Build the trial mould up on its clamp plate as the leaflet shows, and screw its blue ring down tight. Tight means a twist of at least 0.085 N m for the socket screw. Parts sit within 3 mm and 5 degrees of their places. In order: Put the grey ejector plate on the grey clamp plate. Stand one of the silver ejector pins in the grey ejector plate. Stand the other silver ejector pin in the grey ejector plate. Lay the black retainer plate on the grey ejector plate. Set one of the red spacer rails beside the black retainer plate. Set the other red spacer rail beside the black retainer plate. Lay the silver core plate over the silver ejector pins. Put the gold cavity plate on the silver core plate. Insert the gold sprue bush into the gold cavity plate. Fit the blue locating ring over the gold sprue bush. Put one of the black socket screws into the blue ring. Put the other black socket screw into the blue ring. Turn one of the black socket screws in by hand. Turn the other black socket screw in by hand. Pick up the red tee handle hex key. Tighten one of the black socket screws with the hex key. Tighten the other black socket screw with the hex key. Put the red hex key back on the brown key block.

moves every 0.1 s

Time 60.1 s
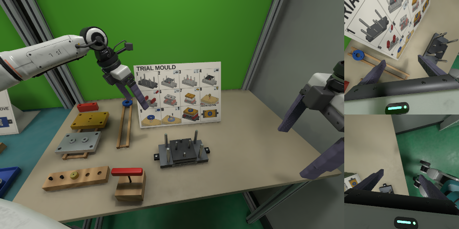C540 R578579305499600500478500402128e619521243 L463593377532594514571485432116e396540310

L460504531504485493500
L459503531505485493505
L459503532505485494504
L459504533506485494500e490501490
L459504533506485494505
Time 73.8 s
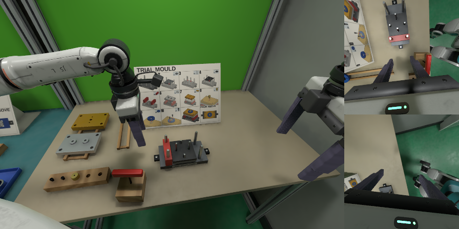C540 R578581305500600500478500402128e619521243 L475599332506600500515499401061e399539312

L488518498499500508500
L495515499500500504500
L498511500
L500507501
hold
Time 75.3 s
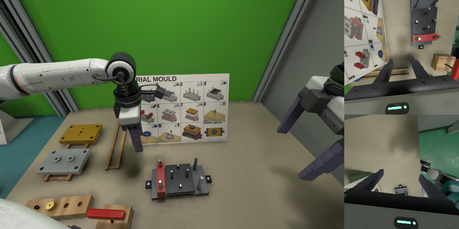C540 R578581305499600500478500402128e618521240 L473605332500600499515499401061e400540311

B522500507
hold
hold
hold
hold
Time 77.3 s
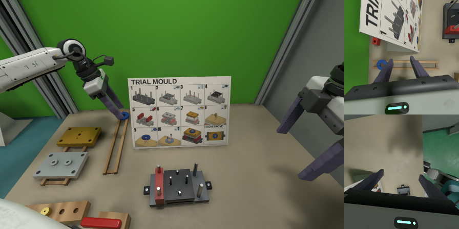C540 R578581305499600500478500402128e619521243 L448601372534594508525499403061e386543301

L502514554505495484500e513505515
L510514554506495484503
L522512551506495485500
L534512546506495485500
L544510538506496487495
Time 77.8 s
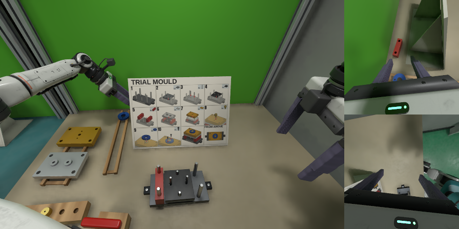C540 R578581305500600500478500402128e619521243 L457608399558579519532499405064e398549311

L548510530505496489500
L543511522504497491500
L533512516503498493505
L521512510
L512511505501499498500
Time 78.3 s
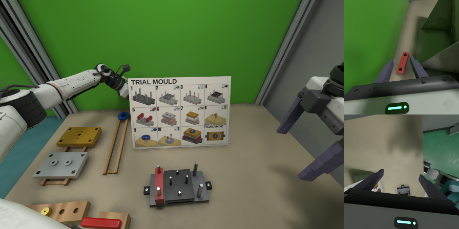C540 R578581305500600500478500402128e619521243 L474614408567570525536500407059e410556317

L506508502
L503507500
hold
hold
hold
hold
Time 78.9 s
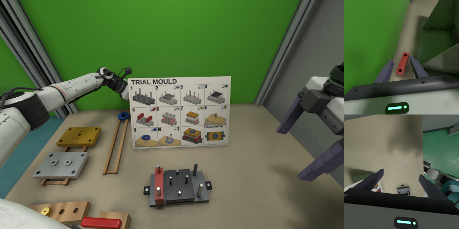C540 R578581305499600500478500402128e619521243 L475616408567570526536500407059e411558318

L501506502
L501513503
L501518502
L500518501
L500515500
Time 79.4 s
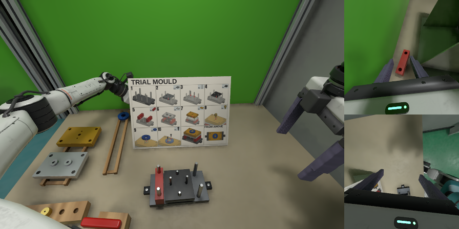C540 R578581305500600500478500402128e619521243 L476622409567570526536500407059e415561318

L500512500
L500508500
L500505500
hold
hold
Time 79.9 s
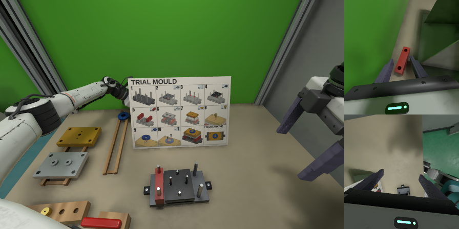C540 R578581305499600500478500402128e619521243 L476626409567569526536500407059e416563319

L500500500500500500460
L500500500500500500460
L500500500500500500460
hold
L500500500500500500460
L500501500500500499490
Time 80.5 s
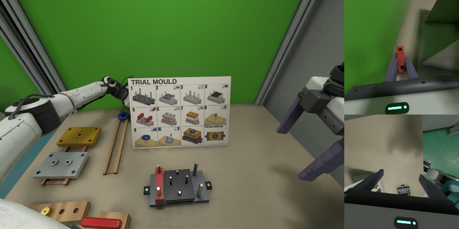C540 R578581305499600500478500402128e619521243 L476626409567569526536500407026e416563319

L500501500500500499490
L500501500500500500490
L500501500500500500490
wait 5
L500493499
L497484498
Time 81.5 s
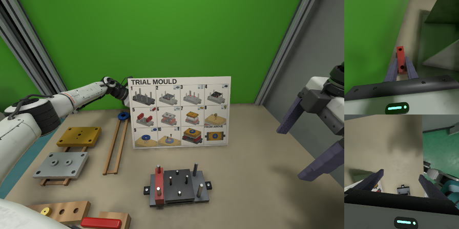C540 R578581305499600500478500402128e619521243 L476626409567570526536500407026e415563318

L487472496500502499500
L476463491501504498500
L465464484501506499500
L460469478500509499500
L460475472500512498500
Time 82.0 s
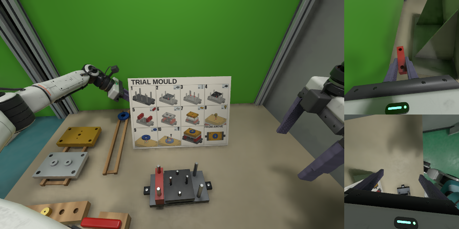C540 R578581305499600500478500402128e619521242 L461612402569570519527500404026e404556314

L463480466501514498500
L464484459501516499500
L465487455500518499500
L470490453500518499500e480492484
L475492453500518499500e481492483
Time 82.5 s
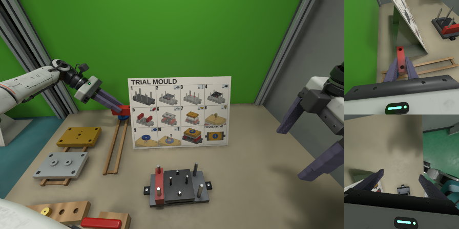C540 R578581305499600500478500402128e619521242 L442605380572570498497500400026e392552305

L481491450500518499500e481493482
L487491449500519499500
L495491447500519499500
L503491446499518499500
L511492446499517499500
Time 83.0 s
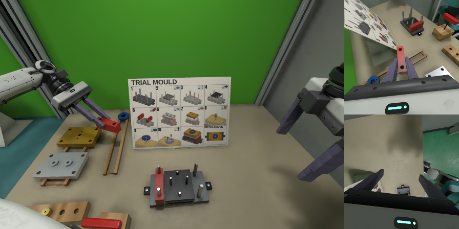C540 R578582305499600500478500402128e619521243 L437602352566570474464500407026e381549294

L517493446499517498500
L522494448499517498500
L526494452499518499500
L532493456499518499500
L537492461499518499500
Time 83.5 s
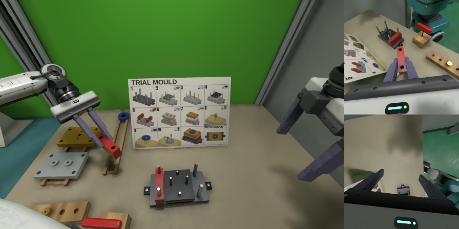C540 R578581305500600500478500402128e619521243 L449600325555570454437499423026e378547288

L541493467499518499500
L544493472499518498500
L546492477499518498500e526509533
L548491481500518499500e533507537
L548490484500517499500e540508538
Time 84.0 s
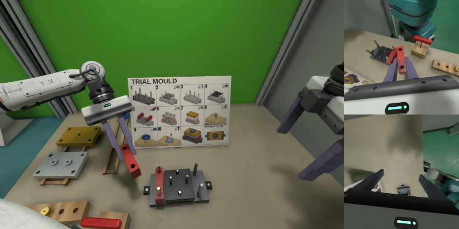C540 R578580305500600500478500402128e619521243 L473596310536570438414500449026e390550303

L548491485499516499500e545508536
L548493488499516499500e551506534
L548495490499516499500e556505531
L548497493500515499500e559504526
L548498495500513500500e561502520
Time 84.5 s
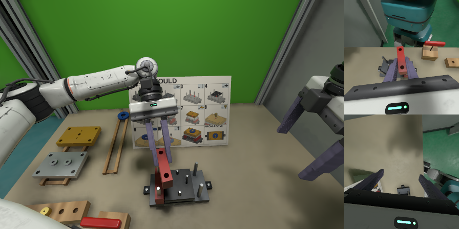C540 R578580305500600500478500402128e619521243 L499594304516570430402500478026e419554321

L547497499500511500500e560499514
L545497502499509499500e557498509
L537500505499506499500e547499504
L528503506500503499500e533500500
L517507505e519502499
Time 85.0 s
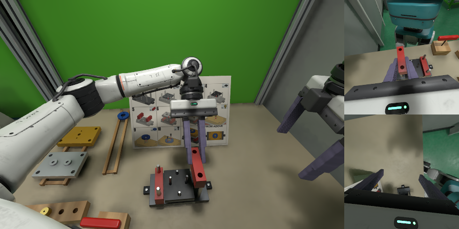C540 R578581305499600500478500402128e619521243 L521595305504569428400499493026e447554326

L509509503e510504499
L504508502e504504499
L502504501e502502500
hold
L499498500499500500500
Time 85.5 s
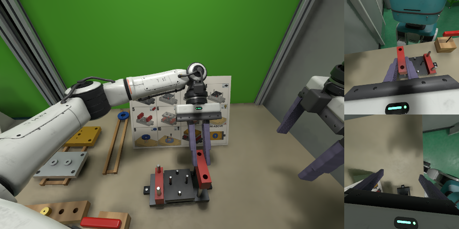C540 R578580305499600500478500402128e619521243 L524598306505570428400500493026e450555325

L499497500
hold
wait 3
L500498499
hold
hold
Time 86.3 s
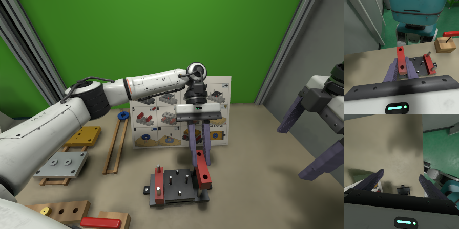C540 R578580305499600500478500402128e619521243 L524598305505569428400500493026e450555325

hold
L499502500499501500500
L498506501
L499507501
L500507501
L500508500
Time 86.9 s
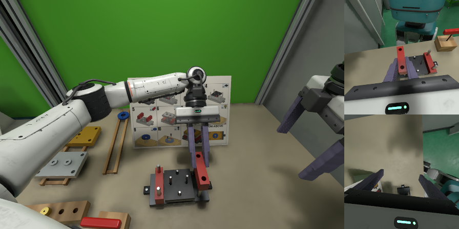C540 R578580305499600500478500402128e619521243 L523602306504569428400500494026e450557325

L500510499
L500514499
L500518500
L500520500
L500520500
